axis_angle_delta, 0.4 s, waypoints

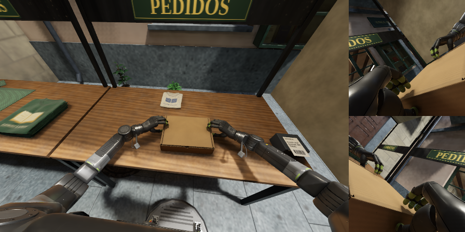R 524 -161 893, 38 64 -67, 35 57 74, 40, tips 15 19 125, 21 74 126, 4 74 125, -12 74 122, -27 76 110. L 516 125 894, 41 -61 -67, -38 56 -74, 40, tips 15 -19 125, 21 -74 126, 4 -74 125, -12 -75 121, -27 -77 109. Base. Camera 73 9 1463, 69 8 -72, 11 -99 0

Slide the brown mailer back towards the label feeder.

right position: -0.1 0.3 -0.1; rotation: 0.95 0.22 0.20 0.5; gripper: 2.5; thumb: 0.5 0.4 -0.1; index: 0.0 0.0 0.0; middle: 0.0 0.0 0.0; ring: 0.0 0.0 0.0; little: 0.0 0.0 0.0
left position: -0.1 -0.5 0.0; rotation: -0.98 0.11 -0.18 0.7; gripper: 2.5; thumb: 0.6 -0.8 -0.1; index: 0.0 0.0 -0.1; middle: 0.0 0.0 0.0; ring: 0.0 0.0 0.0; little: 0.0 0.0 0.0
base: -0.4 -1.4 -0.1
